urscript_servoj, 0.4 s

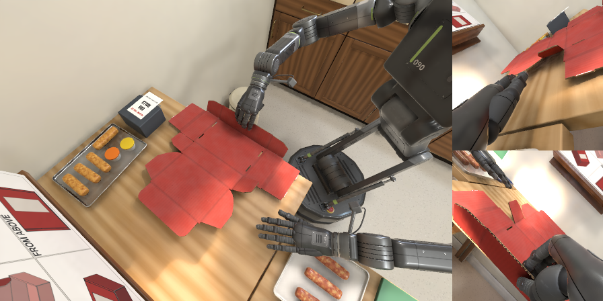R joints 45 40 -48 93 69 -44 -18, 555 -122 904, 25 21 -95, 60 74 32, 0, tips 18 40 123, 22 53 125, 4 49 125, -12 46 120, -27 49 109. L joints 29 48 -35 90 67 -29 -15, 568 259 860, 36 -21 -91, -79 45 -42, 30, tips 56 -104 74, 27 -144 96, 4 -153 102, -18 -145 98, -40 -123 85. Torso joints 322. Base. Camera 760 287 1539, -13 -46 -88, -96 29 -1
servoj([0.7880, 0.6923, -0.8407, 1.6187, 1.1962, -0.7634, -0.3224]) # right
rq_move(255) # right
set_thumb([0.018, 0.040, 0.123]) # right
set_index([0.022, 0.053, 0.125]) # right
set_middle([0.004, 0.049, 0.125]) # right
set_ring([-0.012, 0.046, 0.120]) # right
set_little([-0.027, 0.049, 0.109]) # right
servoj([0.5013, 0.8374, -0.6117, 1.5645, 1.1696, -0.5065, -0.2701]) # left
rq_move(176) # left
set_thumb([0.056, -0.104, 0.074]) # left
set_index([0.027, -0.144, 0.096]) # left
set_middle([0.004, -0.153, 0.102]) # left
set_ring([-0.018, -0.145, 0.098]) # left
set_little([-0.040, -0.123, 0.085]) # left
set_torso([0.322])
set_base([0.000, 0.000, 0.0000])

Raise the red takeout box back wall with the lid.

servoj([0.6580, 0.7352, -0.7947, 1.6499, 1.2794, -0.5495, -0.4780]) # right
set_thumb([0.015, 0.067, 0.110]) # right
set_index([0.020, 0.034, 0.117]) # right
set_middle([0.005, 0.042, 0.121]) # right
set_ring([-0.012, 0.044, 0.120]) # right
set_little([-0.028, 0.049, 0.109]) # right
servoj([0.6174, 0.6908, -0.6750, 1.2831, 1.4322, -0.4951, -0.6441]) # left
set_thumb([0.055, -0.104, 0.074]) # left
set_index([0.027, -0.144, 0.097]) # left
set_ring([-0.018, -0.145, 0.097]) # left
set_base([0.000, 0.000, -0.0001])
